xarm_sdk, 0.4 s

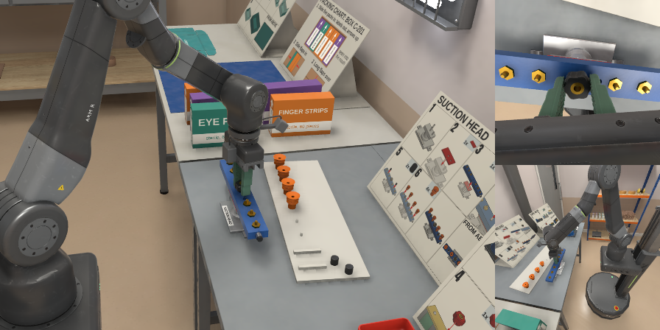R 504 200 88, 0 0 -100, 20 -98 0, 30. Base. Camera 226 -861 809, 22 83 -52, 97 -24 4
arm.set_servo_cartesian([503.7, 199.9, 88.4, 180.0, 0.2, 11.8])
arm.set_gripper_position(234)
base.move(0.0, 0.0, 0.0)

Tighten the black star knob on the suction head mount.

arm.set_servo_cartesian([503.7, 199.6, 88.6, 179.9, 0.0, -4.8])
arm.set_gripper_position(0)
